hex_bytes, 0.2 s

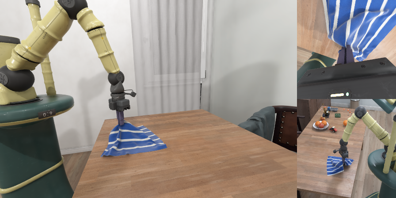R -153 246 634, 0 100 0, 76 0 -65, 3. Camera 339, -1 21 98, 100 5 0

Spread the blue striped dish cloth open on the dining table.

80C80880289C7D0770FE2
